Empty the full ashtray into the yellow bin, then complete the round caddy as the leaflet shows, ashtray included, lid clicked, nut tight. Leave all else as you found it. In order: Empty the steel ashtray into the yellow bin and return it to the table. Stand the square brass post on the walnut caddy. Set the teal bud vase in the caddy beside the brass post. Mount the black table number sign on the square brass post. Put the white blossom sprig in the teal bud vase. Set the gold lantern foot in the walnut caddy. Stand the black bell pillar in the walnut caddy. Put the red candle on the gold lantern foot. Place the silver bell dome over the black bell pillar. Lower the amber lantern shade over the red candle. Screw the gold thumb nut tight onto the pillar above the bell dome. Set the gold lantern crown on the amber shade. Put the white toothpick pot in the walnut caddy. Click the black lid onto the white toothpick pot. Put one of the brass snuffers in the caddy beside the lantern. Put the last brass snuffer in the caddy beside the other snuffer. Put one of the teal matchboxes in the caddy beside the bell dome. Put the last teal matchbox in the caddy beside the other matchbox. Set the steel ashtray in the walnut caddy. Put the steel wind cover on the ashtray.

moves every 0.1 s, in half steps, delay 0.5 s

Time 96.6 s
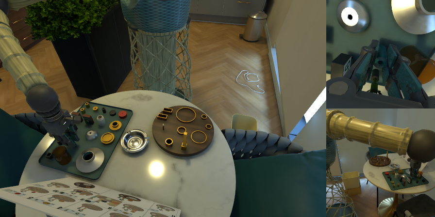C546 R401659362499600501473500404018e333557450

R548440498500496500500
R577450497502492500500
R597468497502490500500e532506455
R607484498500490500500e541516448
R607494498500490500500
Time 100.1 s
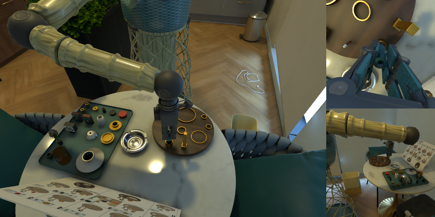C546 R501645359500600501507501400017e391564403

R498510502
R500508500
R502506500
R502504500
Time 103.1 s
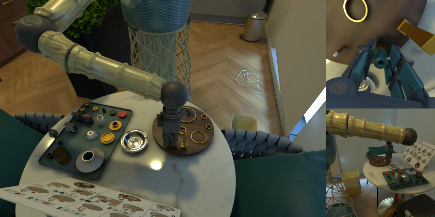C546 R501655359494600500507501400028e396567401

R430466514500478500531e429482528
R408484520500470498500
R402498519502468498500
R402506519502468498500
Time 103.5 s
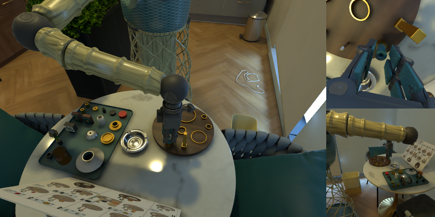C546 R501646359494600500508500400028e394563401

R404510521502468500500e415494552
R400510521500466500500e416494557
R400512519500466498500e420492559
R400510519502468498500e424490561
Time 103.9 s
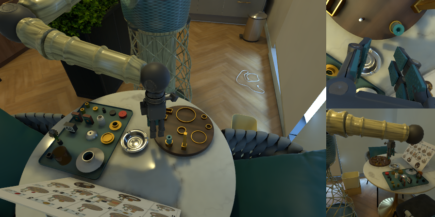C546 R483641363495600499528500404058e377559409

R400510521502468500500e428490564
R402510521502468500500e434492564
R404510521502468500500
R402510521502468500500
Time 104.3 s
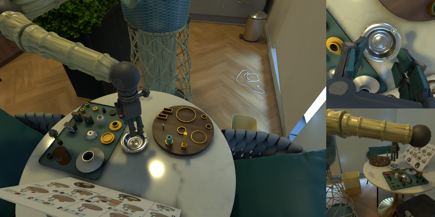C546 R461644367497600498551500414059e359557421

R402510521502468500500
R402510521502468500500
R402510519502468500500
R402510519502468500500
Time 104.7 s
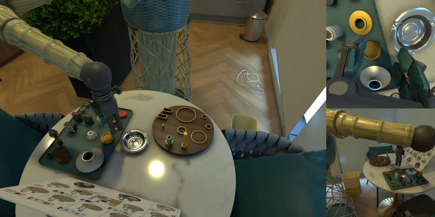C546 R440646372498600499570500429059e344555435

R404510519502468500500e455494572
R412508518500472500500
R426508517500476500500
R449506511502482500500
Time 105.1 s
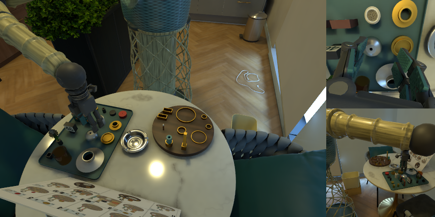C546 R418648376499600499586501448059e332552450

R465504507502488500500
R486500505
R494498503
R500498500
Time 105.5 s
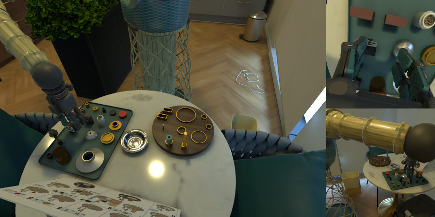C546 R399650380500600500595500468059e324550464

hold
hold
hold
hold
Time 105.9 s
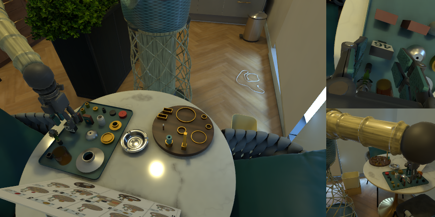C546 R394651381500600501596500473059e323550467

R504498500
hold
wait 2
R500508502
R502518500
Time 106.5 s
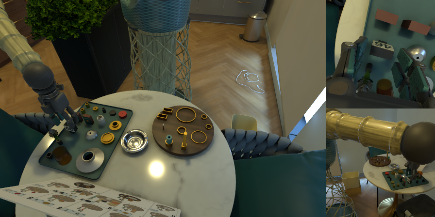C546 R394651381500600501596500473059e323550467

R502528500
R502532498
R502528500
R502518500
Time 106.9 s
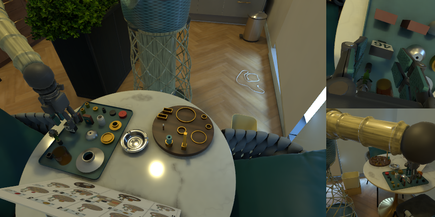C546 R394652381500600500596500473059e323550467

R502508500498500500500
hold
hold
R500498502500500500480
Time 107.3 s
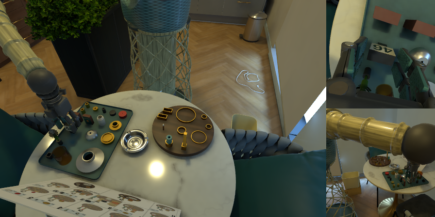C546 R394658381500600501596500473059e324551464

hold
hold
hold
hold
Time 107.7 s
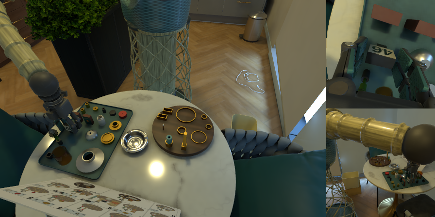C546 R394659381500600500596500473059e324551464

hold
R502496500500500500490
R502484500
R500468500
R500444500
R504424500
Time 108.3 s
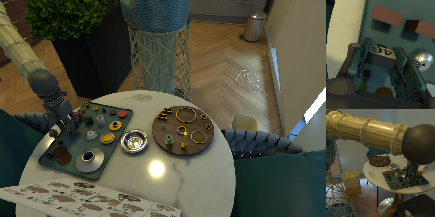C546 R394659381500600500596500473046e324551465

R512408499
R524404496
R545412492
R568428486e517498463
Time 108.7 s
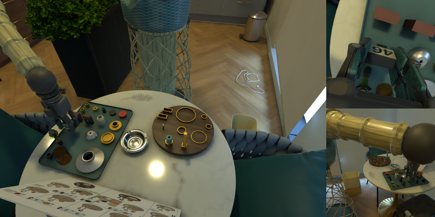C546 R394653381500600500596500473045e323550467

R586452482e532504439
R596472481502502500500e539504427
R603486477500502500500e543504424
R605496478e550506420
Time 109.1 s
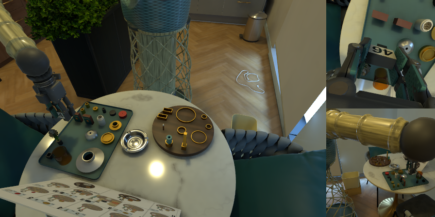C546 R399633380500600500596500473045e322546468

R605500478e553510423
R605500478e557510423
R604500480
R602498479
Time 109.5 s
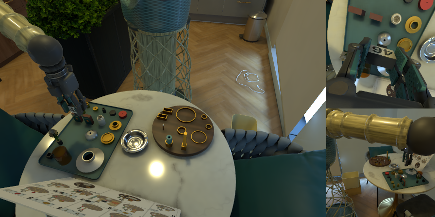C546 R416626376500600500596500472045e327547457

R602496479500502500500
R602498479e571506432
R604500480e570512438
R604500480e576508439
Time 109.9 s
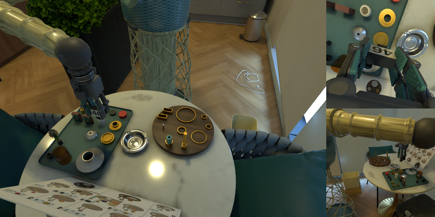C546 R441626371500600500596501472045e343549436

R602500479e578508443
R600498479498502500500
R602498479
R602500479
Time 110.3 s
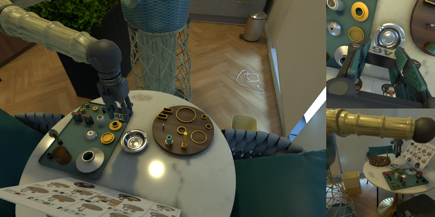C546 R461626366499600501596501471045e354549424

R602500479500500498500e588506456
R598498479e586508462
R590498482e583512468
R578498485
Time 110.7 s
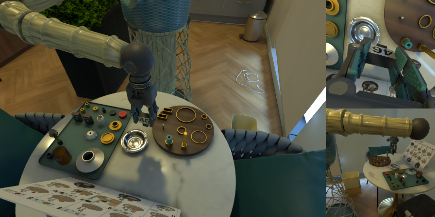C546 R486626361499600500595501470045e377551408

R557500489
R537500493498502500500
R518498496
hold
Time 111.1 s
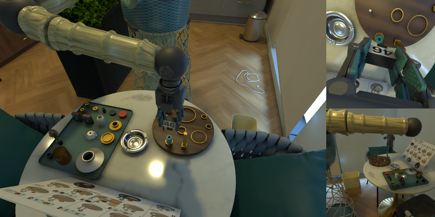C546 R507626356499600501595501470045e396552399

hold
hold
hold
hold
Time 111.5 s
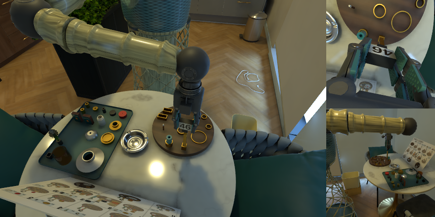C546 R516626354499600500595501469045e405552396

R498500500
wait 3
R496502498505500492500
R490506495507500485500
R486512495510500481500
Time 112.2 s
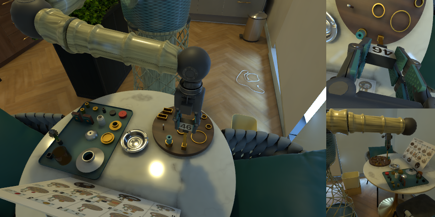C546 R516626354500600500595500469045e404552396

R490514495510500479500
R492514495510500479500
R494512497508500483500
R496506500505500488500
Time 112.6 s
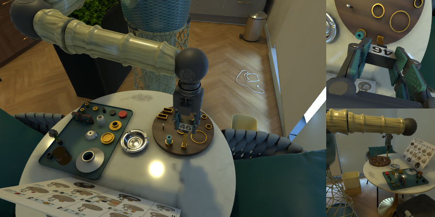C546 R515626354503600502595498469045e403553397

R500506502
hold
R504500502
R504498502
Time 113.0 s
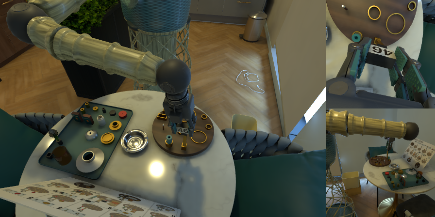C546 R513629353519598510594485469045e395559400

R508500505500500502500
R510502505495500512500
R512502505488500523500e538482483
R512502505485500529500e544478482
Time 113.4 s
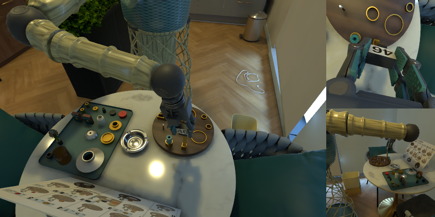C546 R513630353521597511593483468045e394560401

R510504505485500527500e542478484
R504500502491500515500
R500500502497500506500
hold
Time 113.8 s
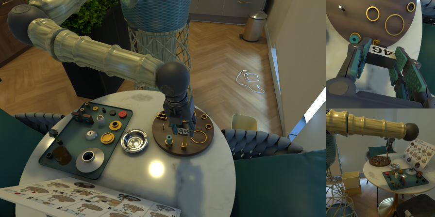C546 R514631354513599507594489469045e398558399

hold
R502500500
hold
R502500500
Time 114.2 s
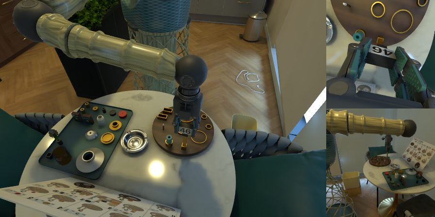C546 R515631354501600500595499469045e404555397

hold
R502500502
R502500502
hold
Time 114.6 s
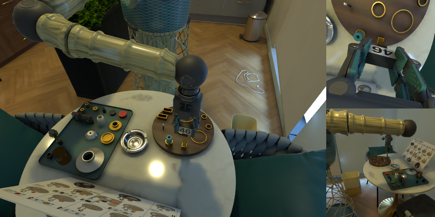C546 R516631354501600500595499469045e404555397

hold
R502502500500500502500
R502506500
R502510500498500502500
R500512500
R500510502
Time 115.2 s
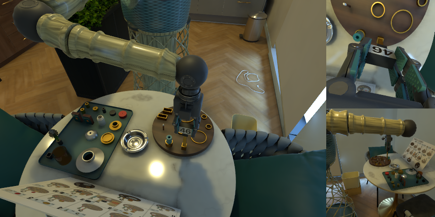C546 R516631354501600500595499469045e404555397

hold
R500502500
R500502500500500500510
R500502500500500500507
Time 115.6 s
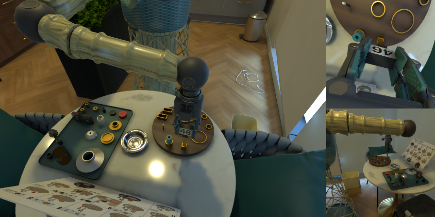C546 R516633354500600500595500469045e405556396

hold
hold
R502496502
R502484500
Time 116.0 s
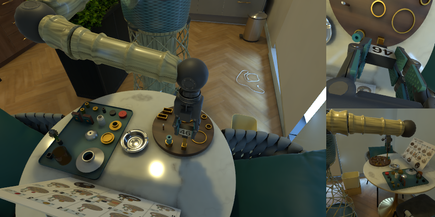C546 R516634354500600499595500469046e405556396

R500466500
R498444500
R490436503500504500500e484472503
R455450506502514500500e453480514
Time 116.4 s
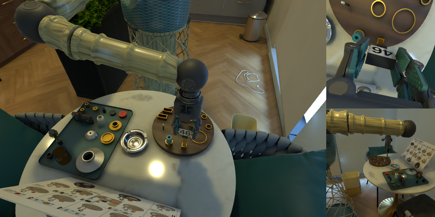C546 R516634354500600499595500469053e405556397

R417476506502524500492e425494525
R397498507500530500500
R391514508500532500500
R393518510502532500500
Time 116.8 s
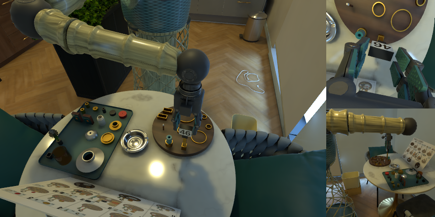C546 R515624354500600499595500468053e403551397

R393518510502532500500e411510548
R393516510500532500500
R393518508500532500500
R391518510500532502500
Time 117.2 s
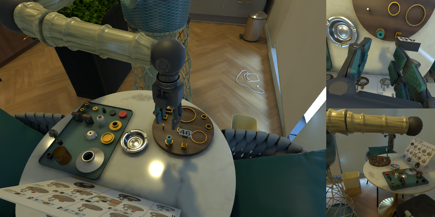C546 R498621356500600499588500452045e390550401

R393516510502532502500e429504556
R393516510502532500500e430508560
R395518508500532500500
R395518508500532500500
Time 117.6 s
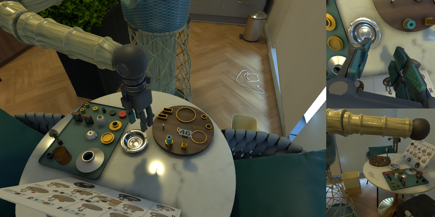C546 R471626358500600500571499430045e366551415

R395518510500532500500
R393516510500534502500e442500565
R393516510500532502500e446502565
R393518508500532500500
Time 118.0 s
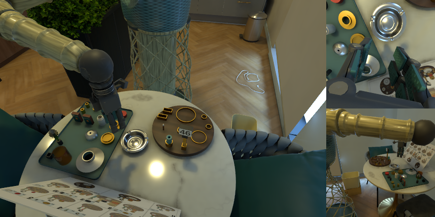C546 R447630360500600500552500415045e350551428

R393516508500532500500
R395516510500532500500
R397516511500532500500
R405514507500528502500
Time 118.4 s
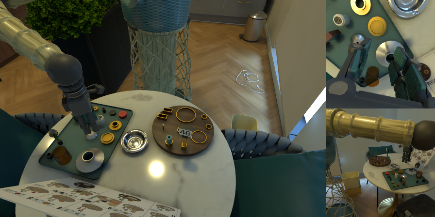C546 R424634362500600500530500405045e338551442

R417514506502524502500
R439510506500518500500
R461504504500514500500
R482500502
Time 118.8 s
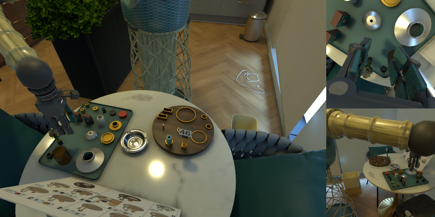C546 R401638364500600500506500400045e329549456

hold
hold
hold
hold
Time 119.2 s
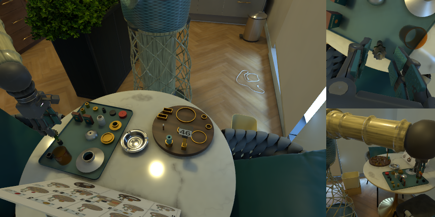C546 R386640365500600500491500400045e325548463

hold
hold
hold
R502496502
hold
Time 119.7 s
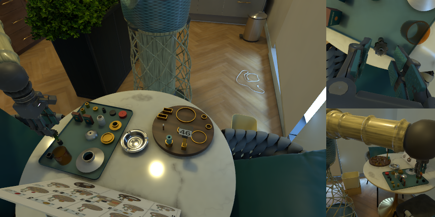C546 R386640365500600501490501400045e325548463

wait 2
R500512500
R500528500
R502542500e505514492
R502548500e507516489
R502542500e505512492
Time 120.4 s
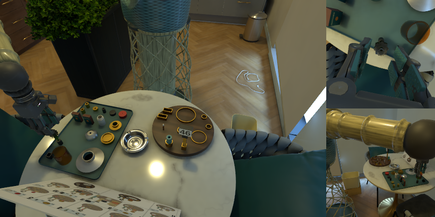C546 R386640365500600501490501400045e325548463

R500526500e505508492
R500512500
hold
hold
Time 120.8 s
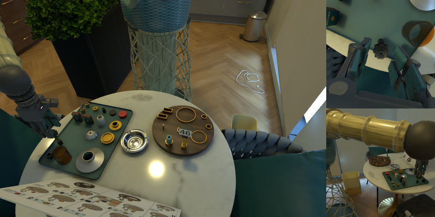C546 R386647365500600501490501400045e326551461

R502498502500500500474
hold
hold
hold
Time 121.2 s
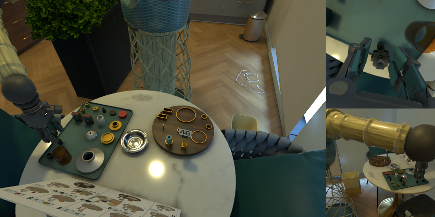C546 R386652365500600501490501400045e326552460

hold
hold
R502496500
R502484500
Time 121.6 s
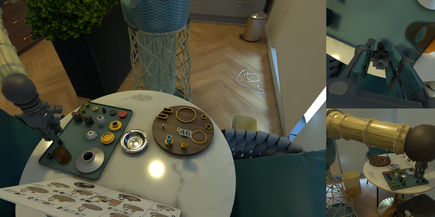C546 R386652365500600501490501400029e326552460

R500466500
R500442500500500500492
R508424501
R536424499500502500500
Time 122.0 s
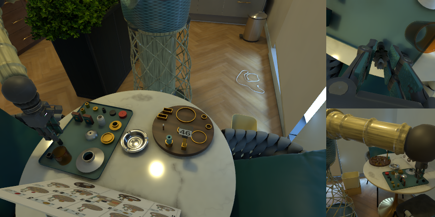C546 R386652365500600501490501400025e326552460

R566436498
R591460494502504502500
R603480495e533508443
R607492494500504500500e535516443
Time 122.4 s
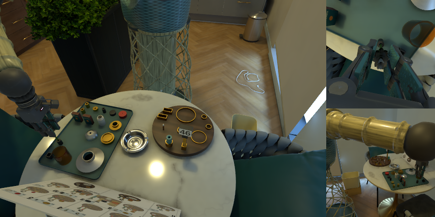C546 R386643365500600500490500400024e325550462

R609498496500506498500e540510439
R609500496500506500500e542508440
R611498494498504500500
R611498494498504500500
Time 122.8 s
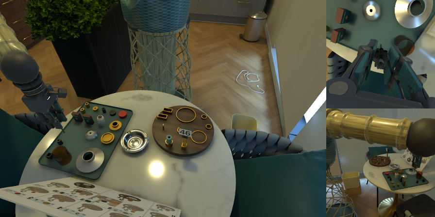C546 R404631364499600501488501401024e329548454

R609500496500504500500
R609500496500504498500
R609498494500506498500e564514438
R609498494e566516440
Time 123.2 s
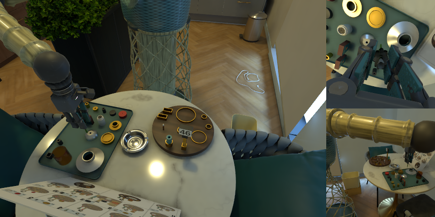C546 R427631363499600501484500401024e339551441

R609500496500504500500e574514439
R609498496500504500500e574508443
R611498496498506500500e577508445
R609500496498506500500e581506447
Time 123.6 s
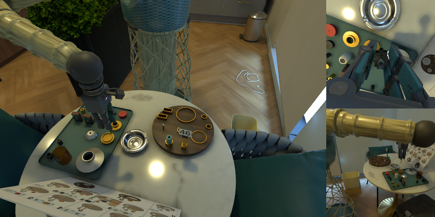C546 R448631362500600501481501402024e348551430

R607500496500504500500e583510451
R597500495500504498500
R583500498
R560498498498502500500
